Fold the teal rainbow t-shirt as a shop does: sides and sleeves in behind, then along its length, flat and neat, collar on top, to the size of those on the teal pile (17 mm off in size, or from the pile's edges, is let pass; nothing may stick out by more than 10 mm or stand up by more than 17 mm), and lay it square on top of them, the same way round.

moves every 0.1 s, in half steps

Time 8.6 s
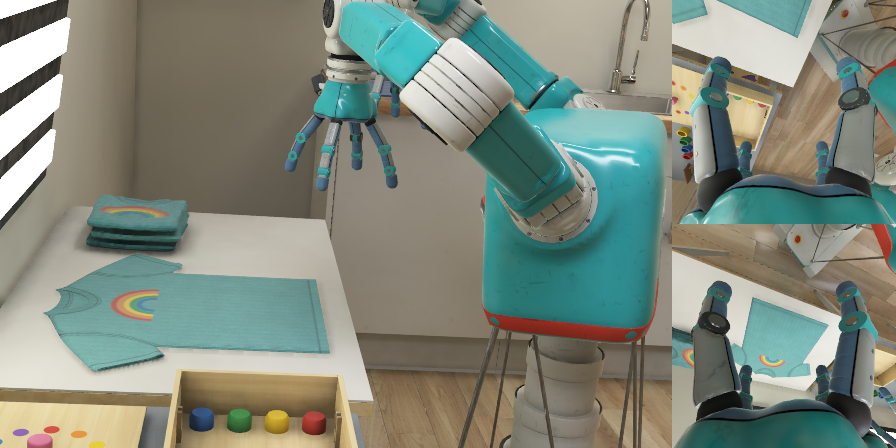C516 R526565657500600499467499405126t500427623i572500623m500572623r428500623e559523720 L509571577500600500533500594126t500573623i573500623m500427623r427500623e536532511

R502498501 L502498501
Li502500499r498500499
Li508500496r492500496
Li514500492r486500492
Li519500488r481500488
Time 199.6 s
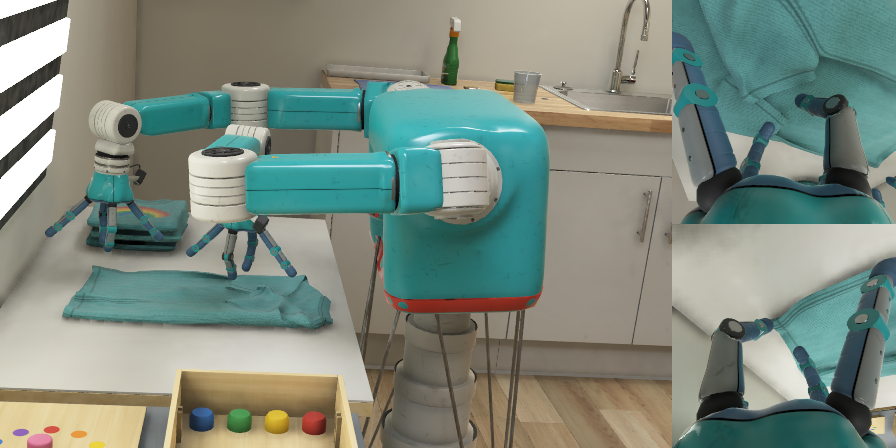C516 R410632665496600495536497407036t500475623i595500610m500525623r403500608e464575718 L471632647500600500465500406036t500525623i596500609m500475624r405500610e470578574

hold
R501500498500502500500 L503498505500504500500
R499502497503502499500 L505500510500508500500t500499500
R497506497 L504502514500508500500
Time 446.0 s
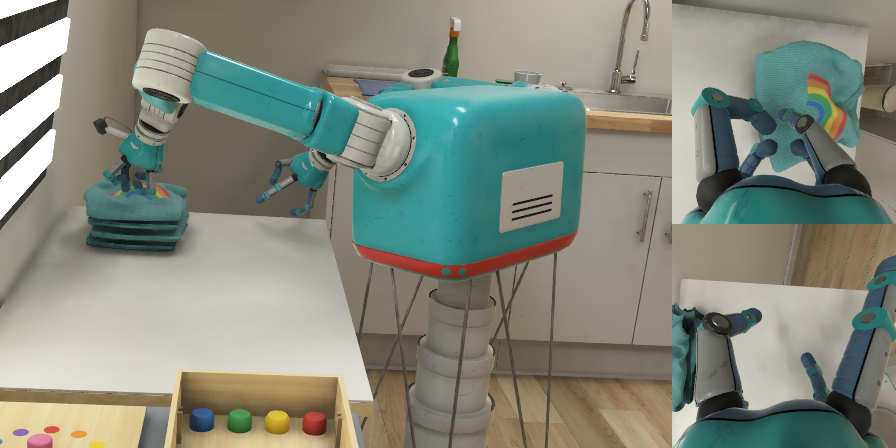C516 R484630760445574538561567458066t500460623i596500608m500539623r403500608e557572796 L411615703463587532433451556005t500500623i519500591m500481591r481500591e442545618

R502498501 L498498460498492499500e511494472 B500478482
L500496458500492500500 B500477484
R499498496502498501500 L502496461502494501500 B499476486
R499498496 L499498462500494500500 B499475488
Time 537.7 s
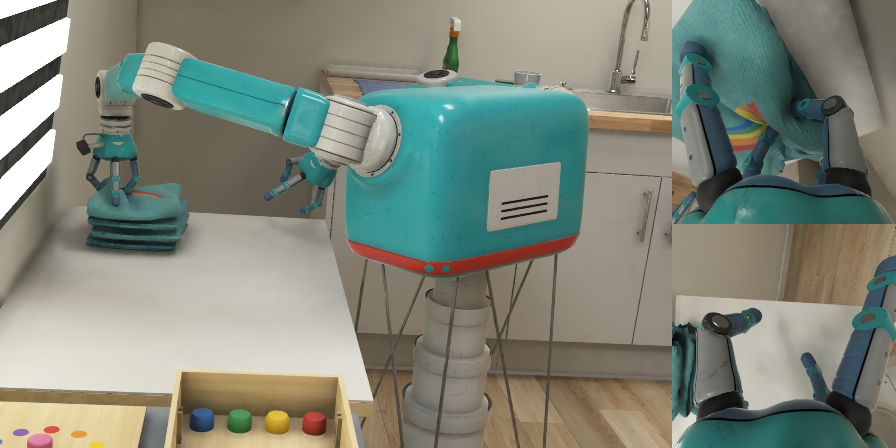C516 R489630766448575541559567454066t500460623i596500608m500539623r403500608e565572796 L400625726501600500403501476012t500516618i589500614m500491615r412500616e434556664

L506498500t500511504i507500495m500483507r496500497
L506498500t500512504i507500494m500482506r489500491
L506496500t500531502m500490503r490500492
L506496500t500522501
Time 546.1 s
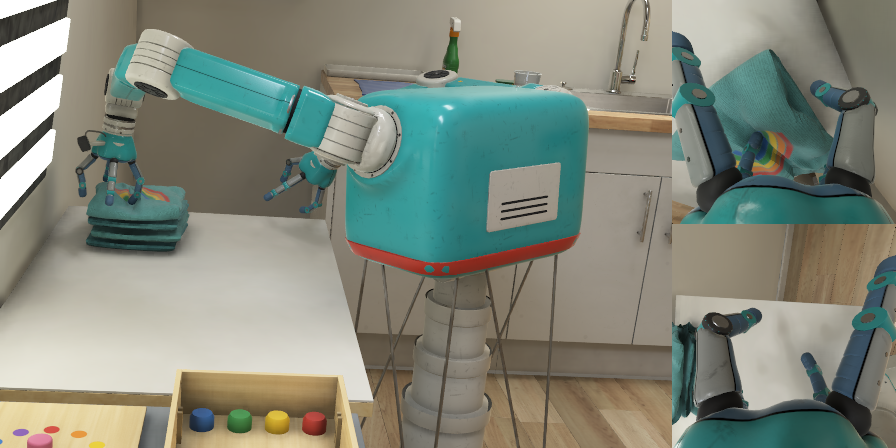C516 R489630766448575541559567454066t500460623i596500608m500539623r403500608e565572796 L399622714487599496404486476079t500545623i596500608m500452623r405500609e434549652

L503464499m500503500
L504464499500496500500e506480500
L506466502503488499500
L505472504504480495500
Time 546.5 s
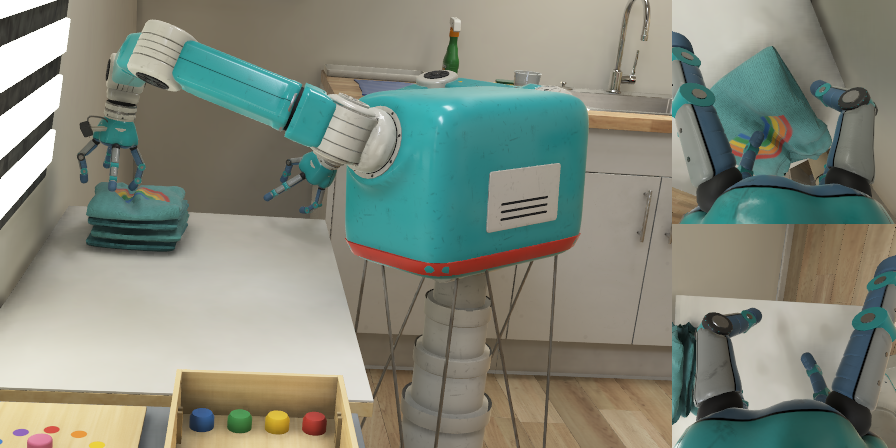C516 R489630766448575541559567454066t500460623i596500608m500539623r403500608e565572796 L400615715487599497405487472077t500545623i596500608m500455623r405500609e435545651

L503476503502478494500
L505480506502478494500
L506482508502478494500
L506486508504480495500
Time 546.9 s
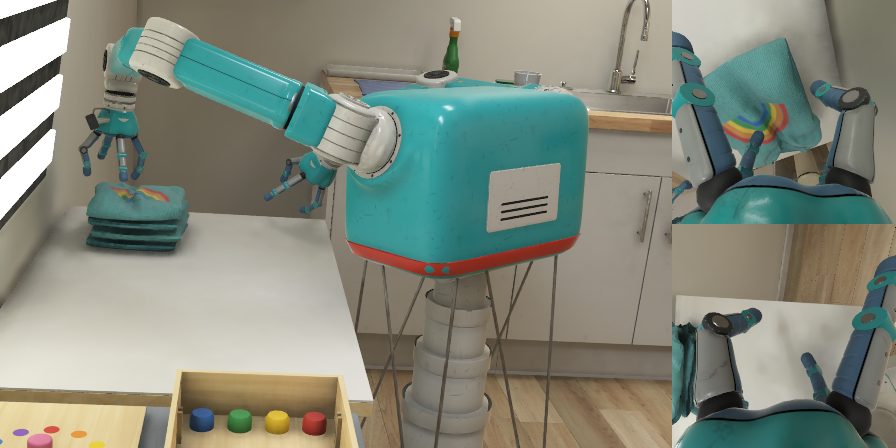C516 R489630766448574541559567454066t500460623i596500608m500539623r403500608e565572796 L401611716492600496411492456076t500545623i596500608m500455623r405500609e435545653

L506492506503484497500
L505494506501486496500
hold
hold
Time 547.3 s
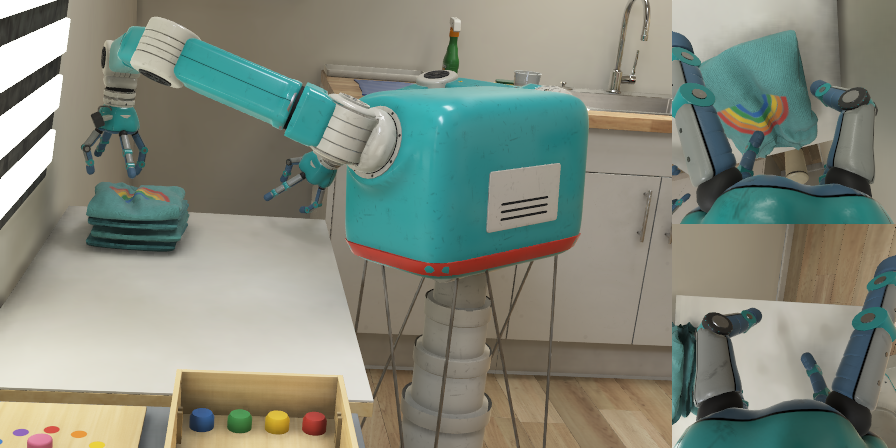C516 R489630766448575541559567454066t500460623i596500608m500539623r403500608e565572796 L402610718495600497415495447076t500545623i596500608m500455623r405500609e435545654

hold
hold
Lt500504501i497500503m500496501r502500502
Lt500513502i489500508m500487502r510500507
Lt500519501i482500512m500478501r517500511
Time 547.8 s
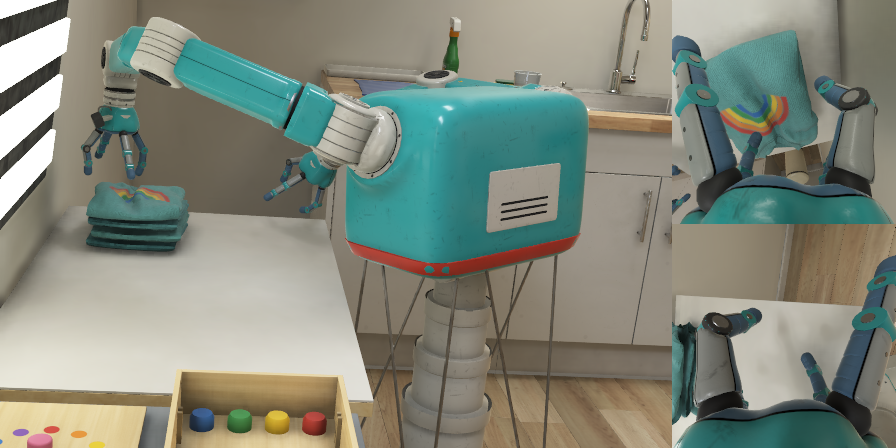C516 R489630766448575541559567454066t500460623i596500608m500539623r403500608e565572796 L402610717495600497415495447093t500553625i590500614m500447625r411500614e435545654

Lt500521499i480500512m500478499r519500511
Lm500485497r514500507
Lt500509498m500493498
Lm500497499
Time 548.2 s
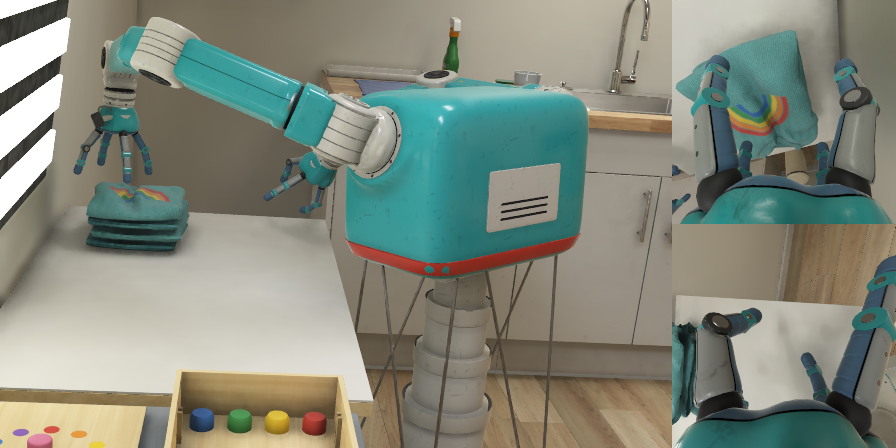C516 R489630766448575541559567454066t500460623i596500608m500539623r403500608e565572796 L402610717495600497415495447126t500571624i574500623m500429623r426500622e435545654

hold
Lt500498500i496500500m500502500r503500500
L502496501500498500500t500494502i493500503m500507503r507500503
L502498501502496501500t500496500i497500500m500503500r503500500
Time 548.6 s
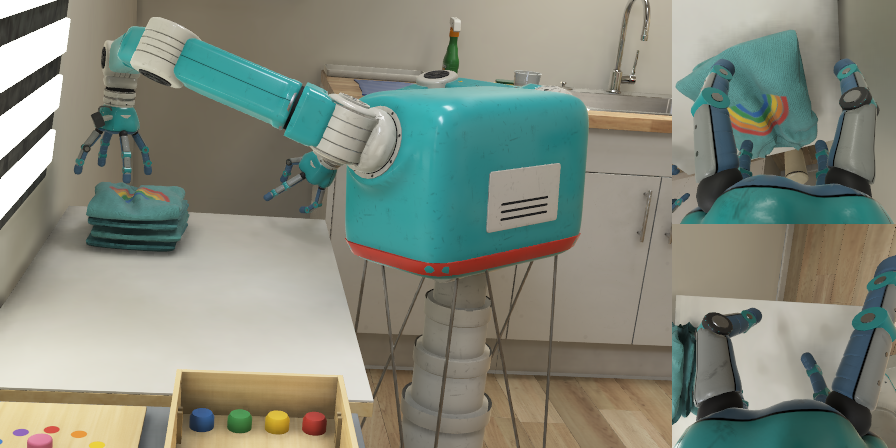C516 R489630766448575541559567454066t500460623i596500608m500539623r403500608e565572796 L402610718496600497416495446124t500569624i569500625m500431624r431500624e435545654

L503498499502496501500t500495501i493500502m500508502r508500502
L503498499501496498500t500487503i479500504m500521504r522500504
Lt500497500i499500499m500502499r502500499
L502498501500498500500t500500498i504500497r497500497
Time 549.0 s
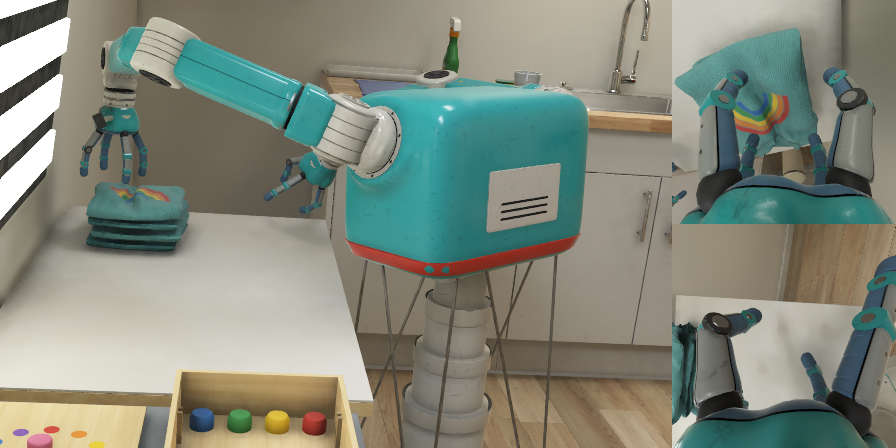C516 R489630766448575541559567454066t500460623i596500608m500539623r403500608e565572796 L402610718496600497417496444106t500561625i559500626m500442626r442500626e435545654

L503498499500496500500t500503497i507500496m500493496r494500496
L503498499t500499499i502500498m500499498r500500498
L502498501502496501500t500496500i498500499m500502499r503500500
L500498500502496501500t500493500i496500500m500504500r505500500
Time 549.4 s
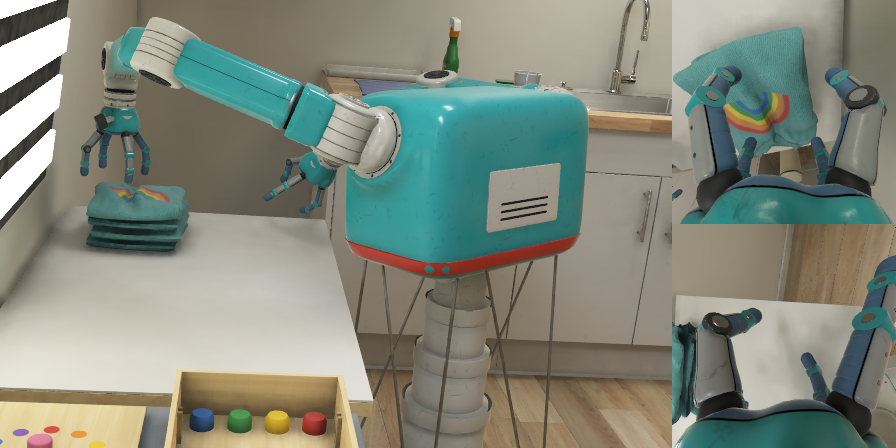C516 R489630766448575541559567454066t500460623i596500608m500539623r403500608e565572796 L402611718496600498419496442108t500560623i562500623m500439623r440500623e435545654

L501498498t500495500i496500500m500505500
L503498499501496498500i496500500m500505500r505500500
Lt500499500i496500500m500505500r504500500
L502498501500496500500t500498500i496500500m500505500r505500500
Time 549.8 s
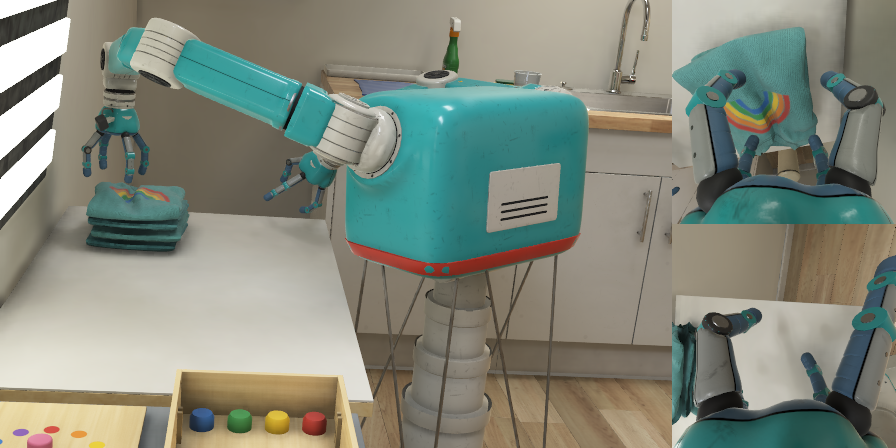C516 R489630766448575541559567454066t500460623i596500608m500539623r403500608e565572796 L402611718497600498420497440098t500556623i557500623m500445623r446500623e435545654

L502500501500496500500i496500500m500505500r505500500
Lt500494500i496500500m500505500r505500500
L503498499500498500500t500497500i496500500m500505500r504500500
L503498499502496501500t500494500i492500500m500505500r505500500
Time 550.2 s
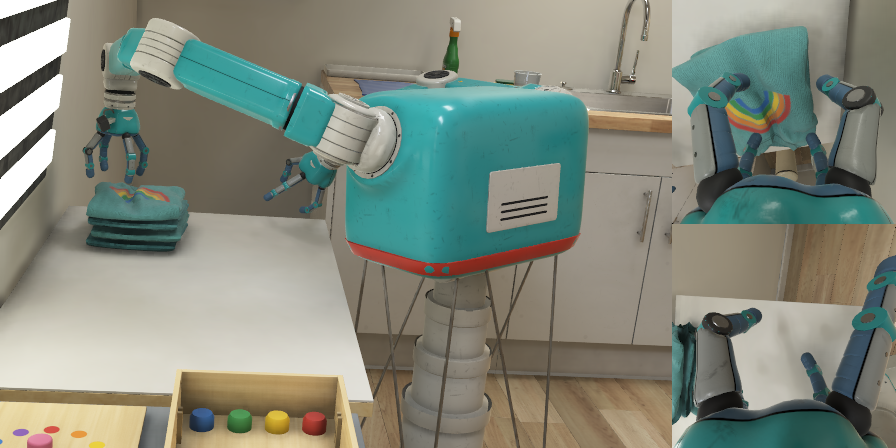C516 R489630766448575541559567454066t500460623i596500608m500539623r403500608e565572796 L403611718497600498422497438087t500552623i553500623m500451623r451500623e435545655

L503498499502496501500t500498500i496500500m500505500r505500500
L501498498501496498500t500494500i495500500m500505500r505500500
Lt500493500i495500500m500505500r505500500
L502498501500498500500m500505500r505500500
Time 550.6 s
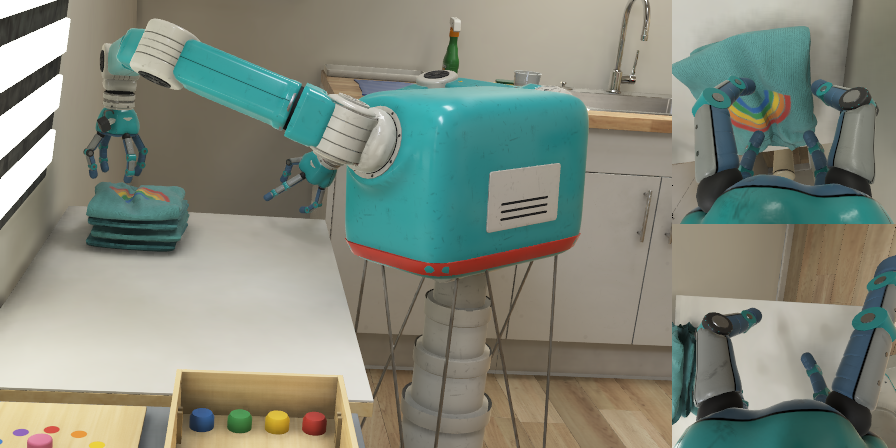C516 R489630766448575541559567454066t500460623i596500608m500539623r403500608e565572796 L402612718498600499423498436075t500544623i546500623m500456623r457500623e435546655

L504498501500496500500t500496500i495500500m500505500r505500500
Lt500495500i495500500m500505500r505500500
L501498498500496500500t500495500i495500500m500505500r505500500
L501498498502496501500t500495500i495500500m500505500r505500500
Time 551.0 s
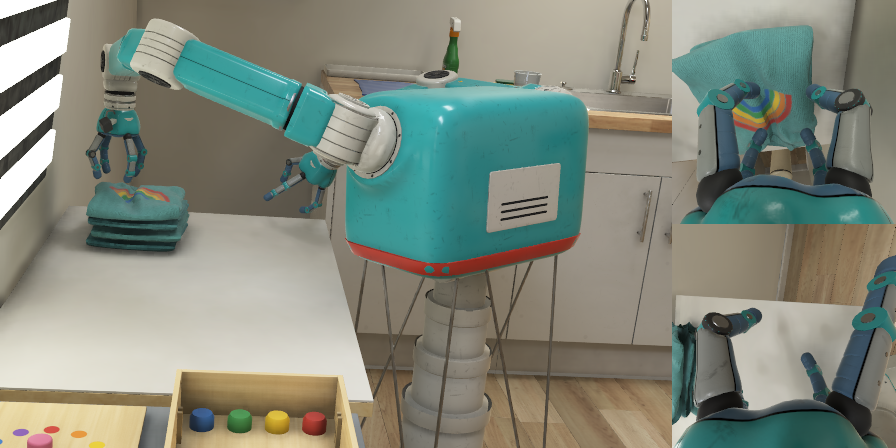C516 R489630766448575541559567454066t500460623i596500608m500539623r403500608e565572796 L403612719498600498425498434065t500539623i542500623m500461623r461500623e435546655

L503498499503496499500t500495500i495500500m500505500r505500500
L503498499t500495500i495500500m500505500r505500500
L502498501500496500500t500495500i495500500m500505500r505500500
L502498501500496500500t500495500i495500500m500505500r505500500
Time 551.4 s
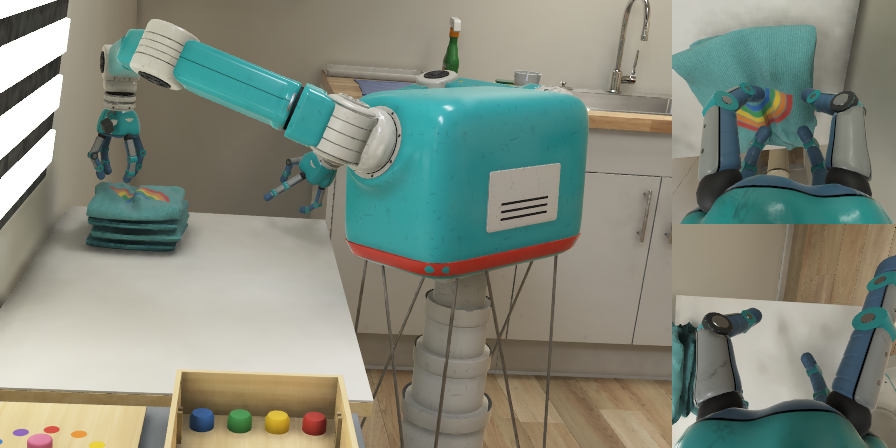C516 R489630766448575541559567454066t500460623i596500608m500539623r403500608e565572796 L403612719499600499427499432052t500533623i536500623m500467623r468500623e435546655

Lt500495500i494500500m500505500r505500500
L503498499500498500500t500495500i494500500m500505500r505500500
L503500499500496500500t500495500i494500500m500505500r505500500
L502500501501496498500t500495500i494500500m500505500r505500500
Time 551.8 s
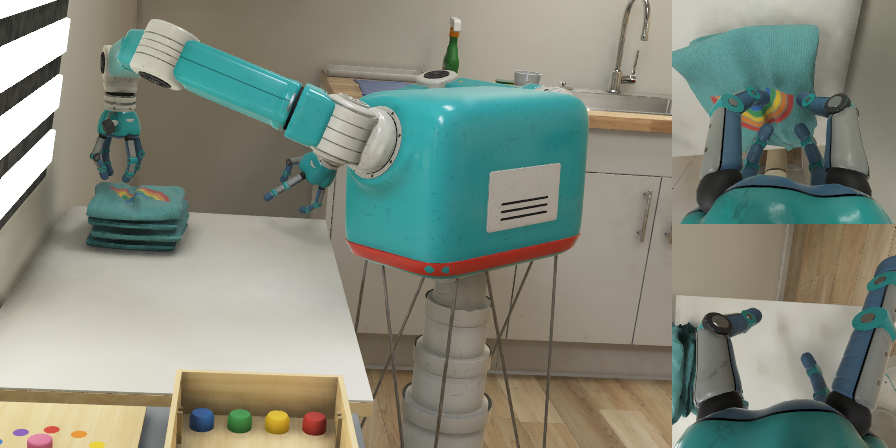C516 R489630766448575541559567454066t500460623i596500608m500539623r403500608e565572796 L403612719499600499428499430040t500526623i529500623m500473623r474500623e435546655

L502498501501496498500t500496500i494500500m500505500r504500500
L503498499502496501500t500495500i494500500m500505500r505500500
Lt500496500i494500500m500505500r505500500
L501498498500498500500t500495498i492500497m500508497r508500497
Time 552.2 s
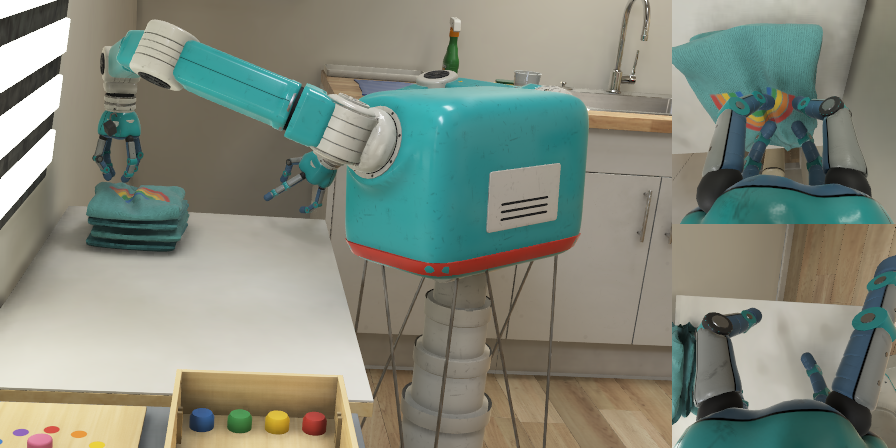C516 R489630766448574541559567454066t500460623i596500608m500539623r403500608e565572796 L403613719500600500430500429030t500521623i523500624m500478623r478500623e435546654

L498504499t500488495i483500493m500517493r517500493
L496510499t500500501i499500500m500500501r500500501
L494512498t500503502
L492512498m500492503r492500503
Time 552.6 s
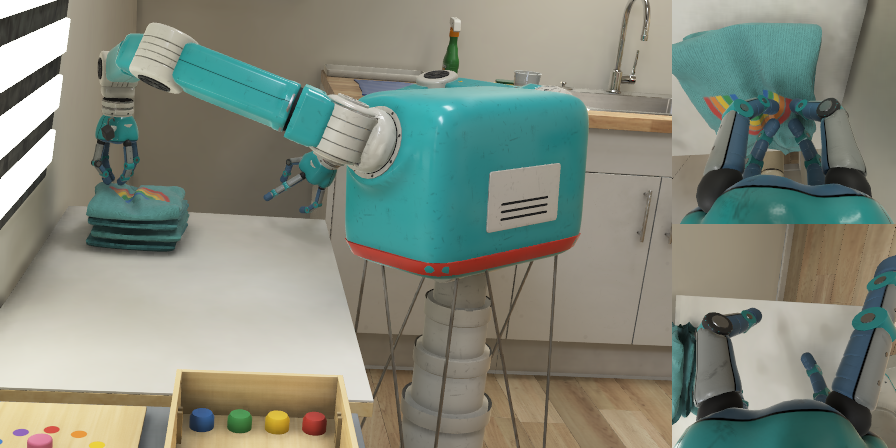C516 R489630766448575541559567454066t500460623i596500608m500539623r403500608e565572796 L402615719500600500430500428022t500518623i517500622m500482623r483500623e435547655

L490514499
L490516499t500501500
L492516498
L492516498
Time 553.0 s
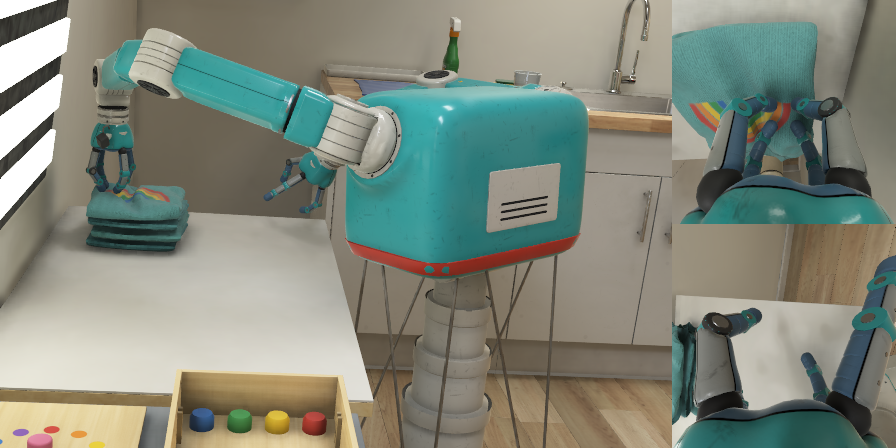C516 R489630766448575541559567454066t500460623i596500608m500539623r403500608e565572796 L400619719500600500430500428026t500520623i519500623m500480623r480500623e434550657

L492518498
L496518499
L498516499
L499514497
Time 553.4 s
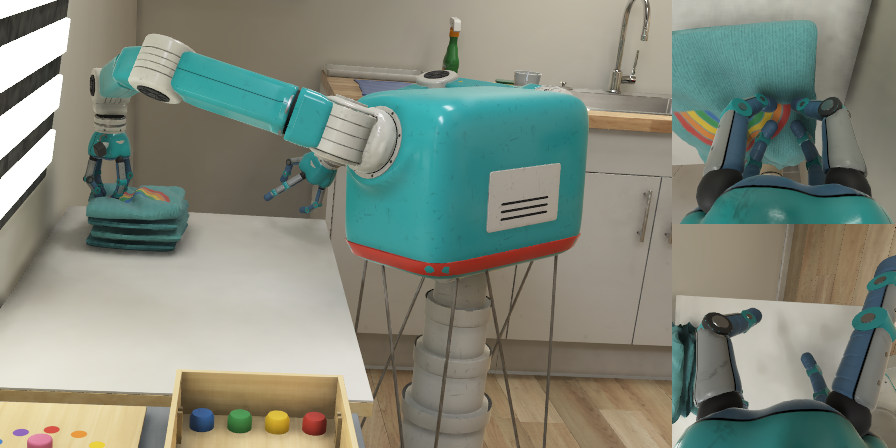C516 R489630766448574541559567454066t500460623i596500608m500539623r403500608e565572796 L399624719500600500430500428026t500520623i519500623m500480623r480500623e434552658

L499512497
L501508498
hold
Li501500501r499500501
Lt500501501
Lm500499501
Li502500501
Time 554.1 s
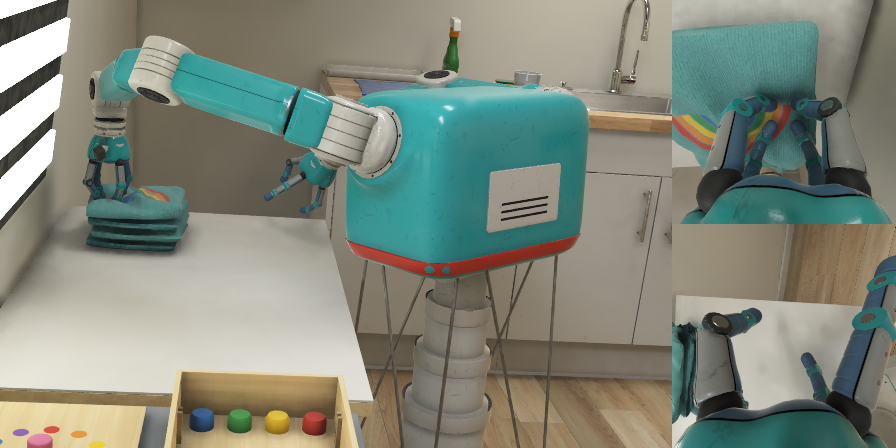C516 R489630766448574541559567454066t500460623i596500608m500539623r403500608e565572796 L399625719500600500430500428025t500519623i519500623m500480623r481500623e433553658

L501494498
L501482498i502500500
L501474498t500501500
L502468501t500501500
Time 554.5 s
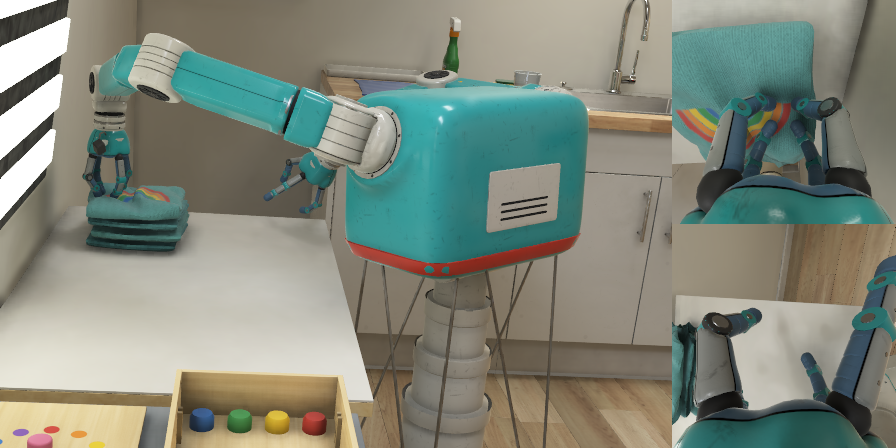C516 R489630766448575541559567454066t500460623i596500608m500539623r403500608e565572796 L399621719500600500430500428027t500520623i521500623m500480623r480500623e434552657

L502470501i499500500
L501472503i499500500
L503476511t500499500
L505480523
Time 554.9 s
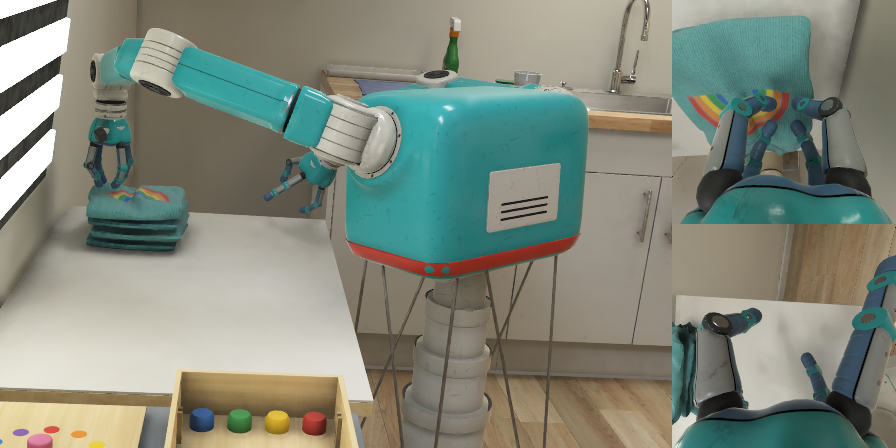C516 R489630766448574541559567454066t500460623i596500608m500539623r403500608e565572796 L399617720500600500430500428027t500520623i520500623m500480623r480500623e434550658

L508484530
L507486532
L505490531
L506494527
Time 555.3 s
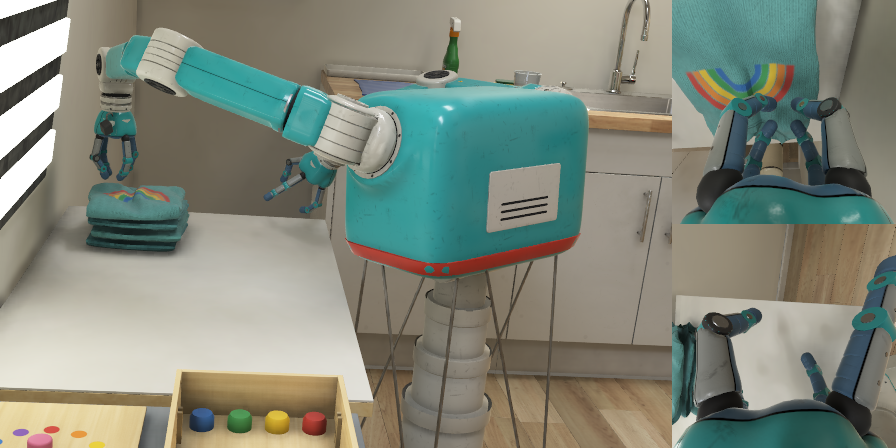C516 R489630766448574541559567454066t500460623i596500608m500539623r403500608e565572796 L400614728500600500430500428026t500520623i520500623m500480623r480500623e436550664

L506496514
hold
hold
hold
L490504499
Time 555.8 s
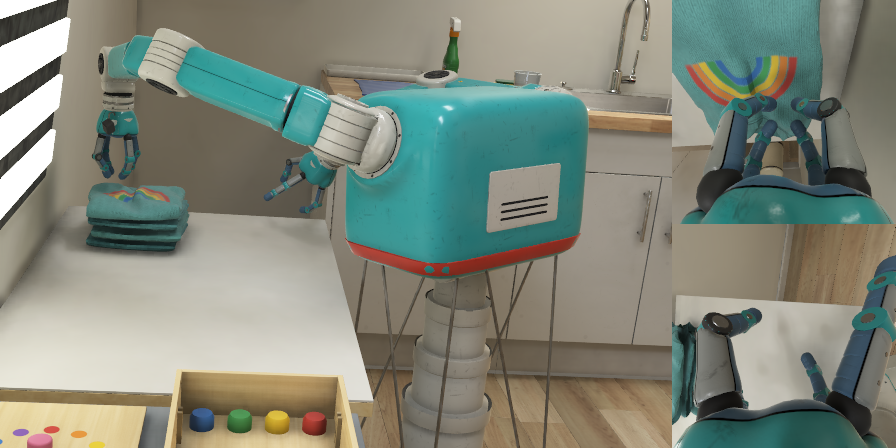C516 R489630766448574541559567454066t500460623i596500608m500539623r403500608e565572796 L401614729500600500430500428026t500520623i520500623m500480623r480500623e436550666

L478510497
L476514497
L478516495
L487520496
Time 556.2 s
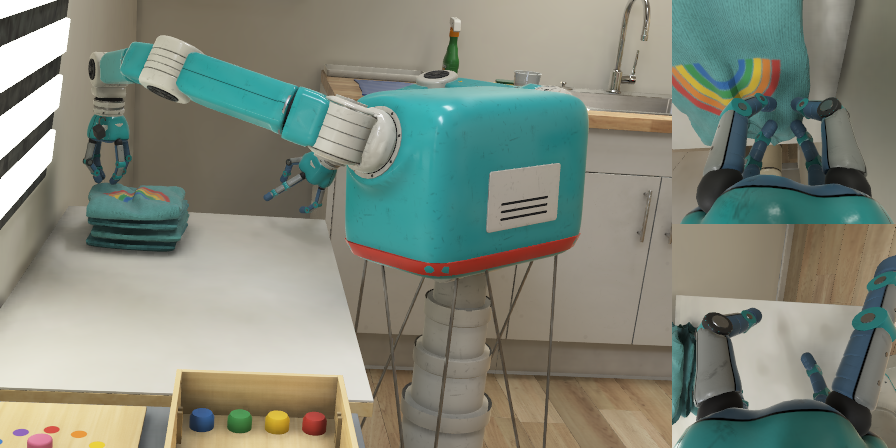C516 R489630766448575541559567454066t500460623i596500608m500539623r403500608e565572796 L396617729500600500430500428026t500520623i520500623m500480623r480500623e436554669

L496524499
L500522500
L503518499
L503514499
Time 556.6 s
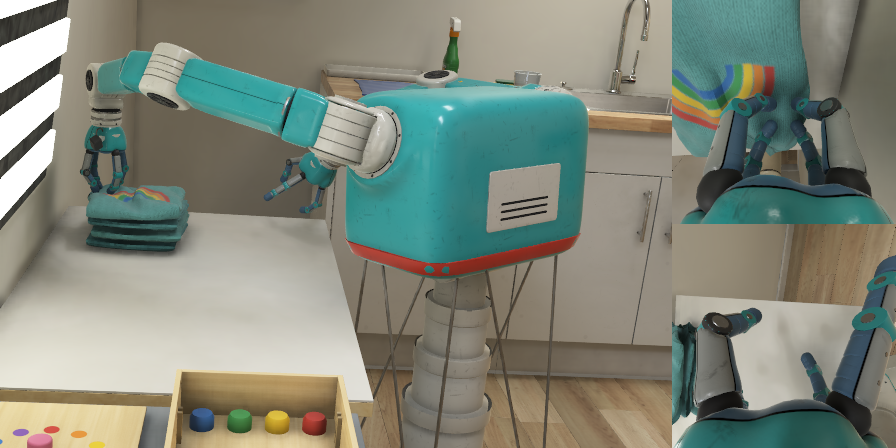C516 R489630766448575541559567454066t500460623i596500608m500539623r403500608e565572796 L395623729500600500430500428026t500520623i520500623m500480623r480500623e436557670

L504508499
L506504500
L507504498
L507504498t500501500m500501500
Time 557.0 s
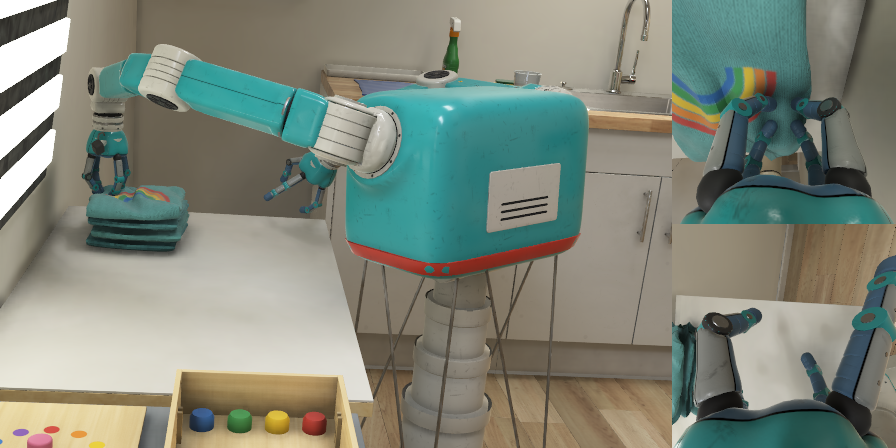C516 R489630766448574541559567454066t500460623i596500608m500539623r403500608e565572796 L396625729500600500430500428026t500519623i520500623m500480623r480500623e435557669

L504502499
L504502499
Lr500500499
Li501500500
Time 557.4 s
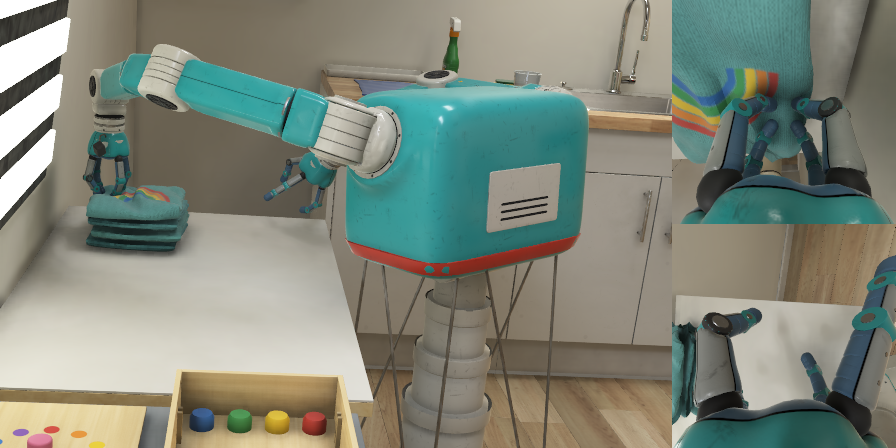C516 R489630766448575541559567454066t500460623i596500608m500539623r403500608e565572796 L396625729500600500430500428026t500520623i519500623m500481623r480500622e435557669

Lm500499500
hold
Li502500501m500498500
L503498499
L503480499r501500501
L501460498t500500499
L501458498
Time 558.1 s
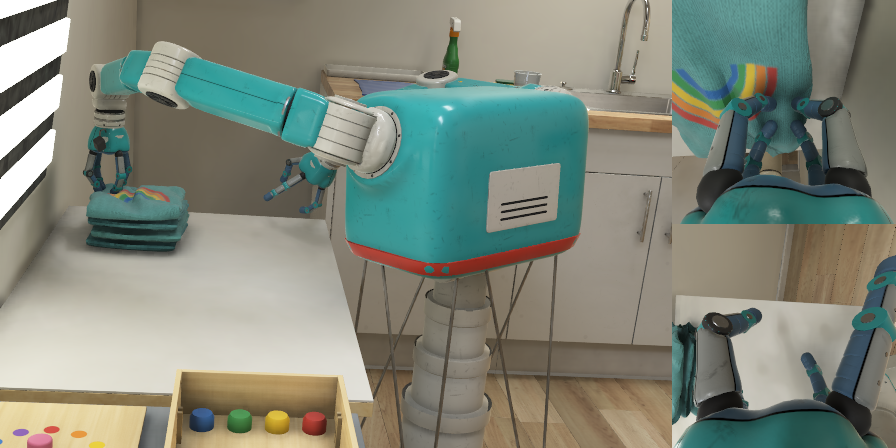C516 R489630766448575541559567454066t500460623i596500608m500539623r403500608e565572796 L396621729500600500430500428027t500520623i520500623m500480623r480500623e436555669

L502466494t500499500i499500500
L503476482t500500501i499500500m500501500r499500500e499478483
L504482468r499500500
L505486458
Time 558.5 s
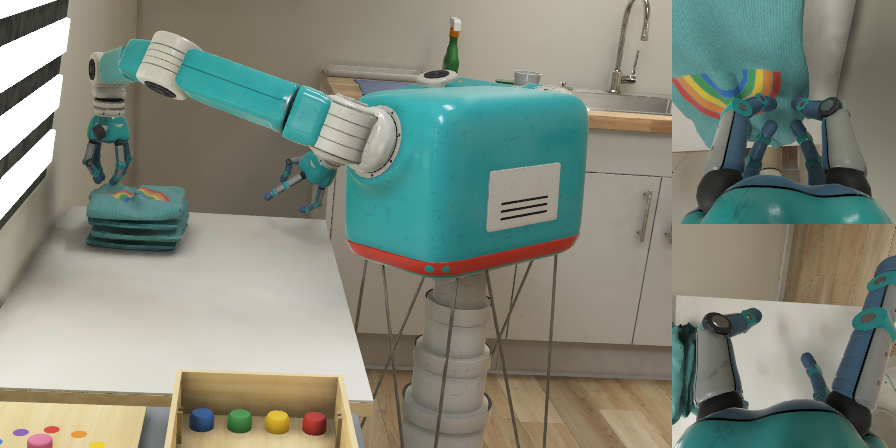C516 R489630766448574541559567454066t500460623i596500608m500539623r403500608e565572796 L397616725500600500430500428026t500520623i520500623m500480623r480500623e435551664

L504492453
L504496455
L505500458
L504506459
